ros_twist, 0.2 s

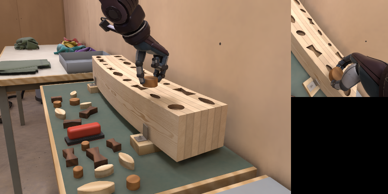R 315 -483 963, 0 0 -100, 99 -15 0, 34, tips 13 16 104, 20 62 106, 5 62 105, -9 36 48, -18 35 44. Base. Camera -178 -921 1126, 70 64 -31, 68 -73 1

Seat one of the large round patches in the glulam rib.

twist: {linear: {x: -0.008, y: -0.211, z: -0.044}, angular: {x: 0.00, y: 0.00, z: 0.00}}
gripper: {position: 0.019}
thumb: {thumb_x: -0.005, thumb_y: -0.014, thumb_z: 0.008}
index: {index_x: 0.002, index_y: 0.005, index_z: 0.001}
middle: {middle_x: 0.000, middle_y: 0.007, middle_z: 0.005}
ring: {ring_x: 0.000, ring_y: 0.000, ring_z: 0.000}
little: {little_x: -0.001, little_y: 0.000, little_z: -0.007}
cmd_vel: {linear: {x: 0.000, y: 0.000}, angular: {z: 0.00}}
